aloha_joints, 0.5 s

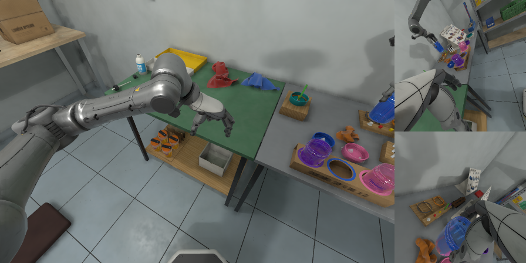R joints 98 79 -120 53 -93 78 -85, 610 -712 233, 0 0 -100, -23 -97 0, 70, tips 12 8 134, 26 95 136, 7 95 135, -11 46 60. L joints 61 36 -52 126 74 -73 9, 495 -46 191, 0 0 -100, -9 100 0, 96, tips 9 5 134, 26 -107 135, 7 -107 136, -11 -43 71. Torso joints 731. Base. Camera 135 -3 607, 66 0 -75, 0 -100 0
[1.067, 0.635, -0.913, 2.202, 1.284, -1.278, 0.157, 0.92, 0.009, 0.005, 0.134, 0.026, -0.107, 0.135, 0.007, -0.107, 0.136, -0.011, -0.043, 0.071, 1.710, 1.373, -2.100, 0.924, -1.622, 1.367, -1.484, 0.68, 0.012, 0.008, 0.134, 0.026, 0.095, 0.136, 0.007, 0.095, 0.135, -0.011, 0.046, 0.060, 0.731, 0.000, 0.000, 0.000]

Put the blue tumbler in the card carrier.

[1.067, 0.634, -0.913, 2.200, 1.285, -1.278, 0.156, 0.92, 0.010, 0.005, 0.134, 0.026, -0.107, 0.135, 0.007, -0.107, 0.136, -0.011, -0.043, 0.071, 1.896, 1.640, -2.118, 1.535, -1.835, 1.395, -1.352, 0.54, 0.012, 0.026, 0.133, 0.025, 0.086, 0.136, 0.007, 0.085, 0.134, -0.011, 0.046, 0.060, 0.731, 0.000, 0.000, 0.000]
